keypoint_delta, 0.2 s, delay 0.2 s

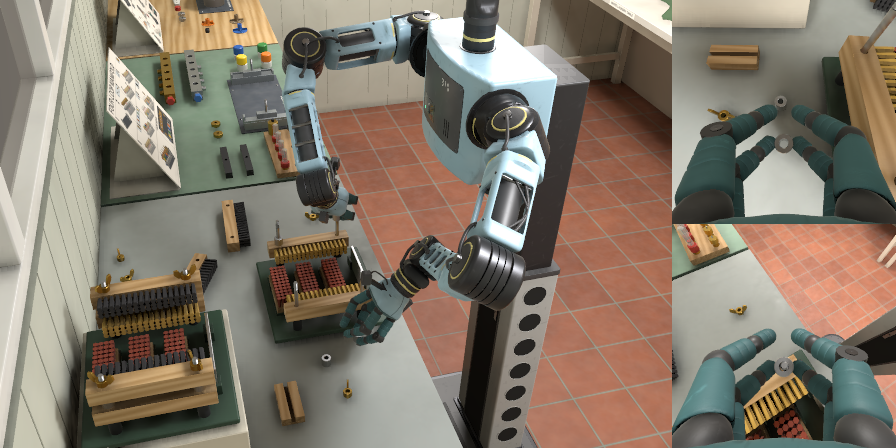R -6 966 1384, 20 71 68, 96 1 -29, 13, tips 19 -15 131, 19 15 131, -19 15 131, -19 -15 131. L 25 1041 1060, -68 71 -17, -24 0 97, 13, tips 19 15 131, 19 -14 131, -19 -16 131, -19 16 131. Base. Camera 1115, -1 59 81, 100 1 0

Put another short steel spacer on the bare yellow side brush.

R500522500496500501505500498t500500500i500500500m500489496r500511496 L500500500499500505501500496t500500500i500500500m500505498r500495498 B500500500
